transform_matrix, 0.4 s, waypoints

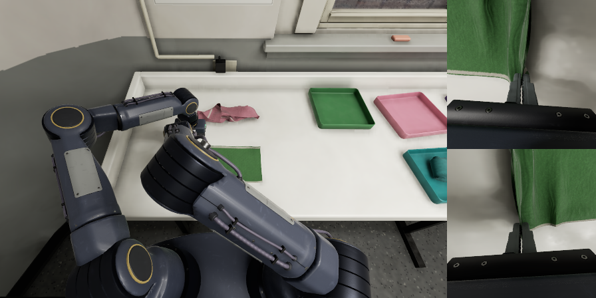R 413 130 49, 0 0 -100, -5 -100 0, 3. L 543 124 50, 0 0 -100, 5 100 0, 3. Base. Head 0 56. Camera 44 2 749, 56 0 -83, 0 -100 0
right matrix: 0.999 -0.050 0.002 0.413 -0.050 -0.999 0.001 0.130 0.002 -0.001 -1.000 0.049; gripper: 0.003
left matrix: -0.999 0.050 -0.004 0.543 0.050 0.999 -0.005 0.124 0.004 -0.005 -1.000 0.050; gripper: 0.003
base: 0.000 0.000 0.000
head: 0.001 0.979

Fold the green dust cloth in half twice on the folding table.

right matrix: 0.999 -0.052 -0.008 0.412 -0.051 -0.997 0.065 0.111 -0.012 -0.064 -0.998 0.065
left matrix: -0.999 0.050 0.006 0.545 0.050 0.997 0.059 0.105 -0.003 0.059 -0.998 0.067; gripper: 0.002
base: 0.001 0.000 0.000
head: -0.014 0.972
